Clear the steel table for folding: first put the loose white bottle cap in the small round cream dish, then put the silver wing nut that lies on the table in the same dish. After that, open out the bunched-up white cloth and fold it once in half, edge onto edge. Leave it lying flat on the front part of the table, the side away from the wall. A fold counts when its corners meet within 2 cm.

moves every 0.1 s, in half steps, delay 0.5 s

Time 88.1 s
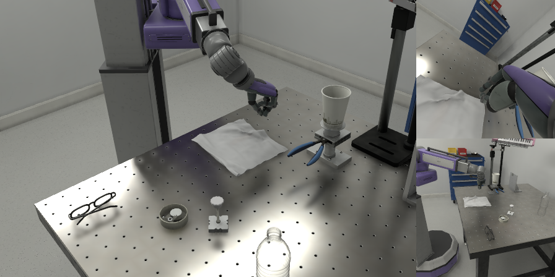C533 R534669548505600501592495540000t515542620i524560622m504554620r491530573l482531565e502615557

R489514517500458503500t500495500i500505500m501505500
R489514517500458503500t500497500m501503500l501500502
R487514515499460502500t500494500i500506500m501506500
R487514515499460502500t501498500i500503500m501502501
R489516517499460502500t501496500i500505500m500504501
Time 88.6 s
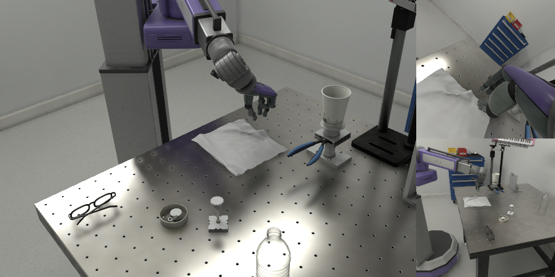C533 R532673552503600501575497567019t514530621i524564623m505565622r492531577l481533569e505618554

R490516515499460502500i500503500
R489516517500460503500t500495500i500505500m500505500
R489514517500460503500t500498500i500502500m500502500
R489516517499458502500t500495500i500504500m500504500
R489518517499458502500t500498500i500502500m500502500
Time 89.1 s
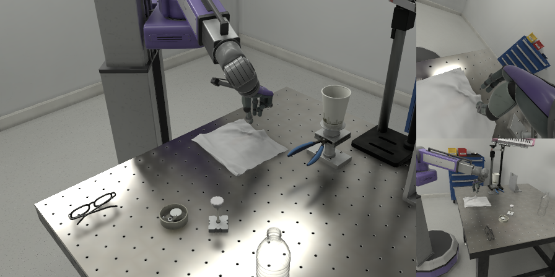C533 R529676555502600501548498588031t515525621i524570623m506571622r492531579l482533571e510621552

R489520519499460502500t500495500i500505500m500505500
R490522521499462502500t500498500i500502500m500502500
R492526519500466500500t500495500i500504500m500504500
R493530515500474500500t500495500i500504500m500504500
R496534507500484500500m500504500
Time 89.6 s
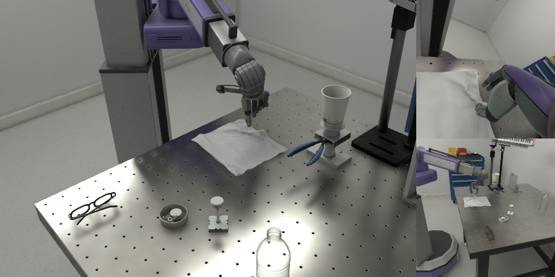C533 R526680559501600500516500599041t515520621i524576623m506576623r492531579l482533571e516624554

R497536503
R502526501
hold
hold
R499498502
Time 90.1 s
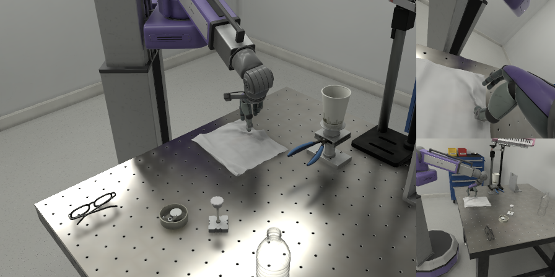C533 R524687563500600500489500599053t515514621i524581623m506581623r492531579l482533571e521629558

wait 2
R500500500
R500504500
R500506500
R499508502
R499508502
